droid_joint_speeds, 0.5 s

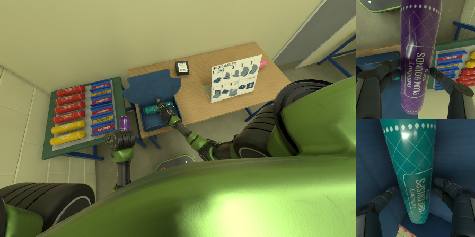R joints -26 0 83 -52 -19 -113, 587 -8 43, 49 22 -84, -87 0 -50, 71, tips 0 -45 145, 12 44 146, -12 43 146. L joints -18 -25 142 -47 -97 -94, 360 231 214, 34 1 -94, 24 97 10, 57, tips 0 37 145, 12 -37 146, -12 -37 146. Torso joints 710. Base. Camera 89 -17 893, 39 -12 -91, -30 -95 0

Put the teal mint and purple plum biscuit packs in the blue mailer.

[0.00, -0.15, 0.52, 0.58, -0.28, -0.64, 0.40, 0.000, -0.003, 0.000, 0.000, 0.003, 0.000, 0.000, 0.002, 0.000, -0.04, 0.37, -0.27, 0.37, 0.00, -0.62, 0.67, 0.000, 0.000, 0.000, 0.000, 0.000, 0.000, 0.000, 0.000, 0.000, 0.000, 0.000, 0.000, 0.000]
